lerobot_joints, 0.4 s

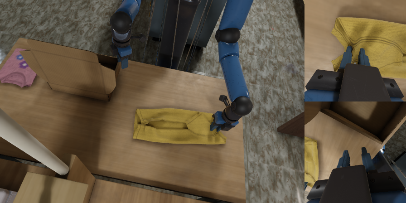R joints -12 -9 122 0 -112 55, 361 -157 153, 0 0 -100, -69 -73 0, 33. L joints 23 7 79 6 -87 -7, 451 346 16, 3 -10 -100, 28 -95 10, 21. Torso joints 808. Base. Camera 929 99 901, -49 -8 -87, -32 94 10
{"right_j1.pos": -12.0, "right_j2.pos": -9.1, "right_j3.pos": 121.8, "right_j4.pos": -0.1, "right_j5.pos": -112.5, "right_j6.pos": 55.4, "right_grip.pos": 35, "left_j1.pos": 22.6, "left_j2.pos": 7.1, "left_j3.pos": 79.1, "left_j4.pos": 5.7, "left_j5.pos": -86.7, "left_j6.pos": -6.6, "left_grip.pos": 22, "t1.pos": 807.9, "forward.pos": 0.0, "left.pos": 0.0, "turn_left.pos": 0.0}

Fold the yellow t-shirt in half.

{"right_j1.pos": -12.0, "right_j2.pos": -9.0, "right_j3.pos": 121.7, "right_j4.pos": -0.1, "right_j5.pos": -112.5, "right_j6.pos": 55.4, "right_grip.pos": 35, "left_j1.pos": 22.4, "left_j2.pos": 6.7, "left_j3.pos": 78.7, "left_j4.pos": 6.4, "left_j5.pos": -85.8, "left_j6.pos": -6.5, "left_grip.pos": 13, "t1.pos": 807.7, "forward.pos": -0.1, "left.pos": 0.0, "turn_left.pos": 0.0}
